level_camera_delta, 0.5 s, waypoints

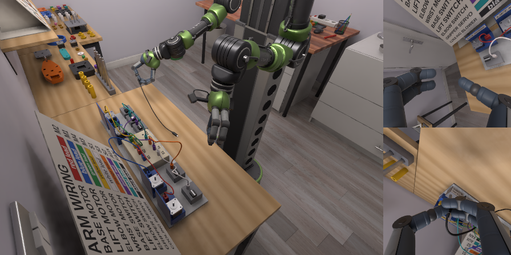R -236 577 902, -51 77 -38, 86 41 -30, 0, tips 0 -6 128, 12 0 128, -12 13 131. L 63 435 385, -14 61 -78, -10 77 63, 37, tips 0 27 129, 12 -26 131, -12 -27 130. Base. Camera 1502, 1 70 72, 100 -2 0

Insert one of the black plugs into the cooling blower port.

R438525421460495497501t500506498i500498498m500485490 L500500500500500500499t500500500i500500500m500500500 B500500500
